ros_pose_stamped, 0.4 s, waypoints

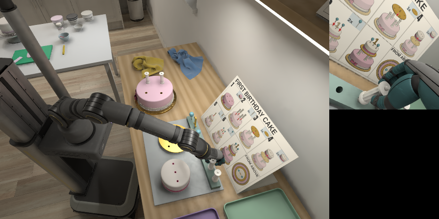R 679 -98 113, 1 0 -100, 100 6 1, 20, tips 13 23 105, 17 57 105, 3 54 106. Base. Camera 560 -465 882, -11 63 -77, 99 12 -4
pose: {position: {x: 0.6788, y: -0.0980, z: 0.1132}, orientation: {x: 0.684, y: 0.729, z: 0.002, w: 0.001}}
gripper: {position: 0.0204}
thumb: {thumb_x: 0.0130, thumb_y: 0.0229, thumb_z: 0.1047}
index: {index_x: 0.0173, index_y: 0.0575, index_z: 0.1051}
middle: {middle_x: 0.0033, middle_y: 0.0543, middle_z: 0.1056}
base: {forward: 0.0000, left: 0.0000, turn_left: 0.000}

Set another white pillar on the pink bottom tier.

pose: {position: {x: 0.6790, y: -0.0976, z: 0.1131}, orientation: {x: 0.684, y: 0.729, z: 0.002, w: 0.001}}
gripper: {position: 0.0059}
thumb: {thumb_x: 0.0131, thumb_y: 0.0305, thumb_z: 0.1037}
index: {index_x: 0.0173, index_y: 0.0512, index_z: 0.1051}
middle: {middle_x: 0.0033, middle_y: 0.0450, middle_z: 0.1047}
